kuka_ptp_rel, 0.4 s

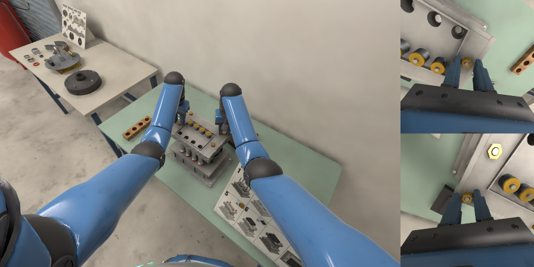R joints -20 48 52 0 -100 12, 657 -5 248, 0 0 -100, -14 99 0, 27. L joints -1 45 58 0 -103 -11, 682 211 253, 0 1 -100, 20 98 0, 27. Torso joints 845. Base. Camera 105 13 924, 61 10 -79, 17 -99 0

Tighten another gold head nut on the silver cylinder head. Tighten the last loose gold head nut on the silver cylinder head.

R: PTP_REL {A1 0.04, A2 -0.04, A3 0.14, A4 0.19, A5 -0.19, A6 -43.56}
L: PTP_REL {A1 0.03, A2 0.00, A3 -0.07, A4 0.09, A5 -0.12, A6 43.51}
